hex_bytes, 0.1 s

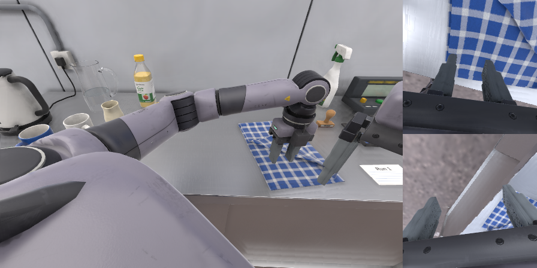R 203 180 110, 0 100 0, -68 0 73, 94. L 232 357 353, 0 100 -1, 99 0 12, 40. Head 47 38. Camera 422, 0 61 79, 100 0 0

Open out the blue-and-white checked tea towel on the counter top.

8008008008008008000007A57DE86F7FD7FE7F9936800800
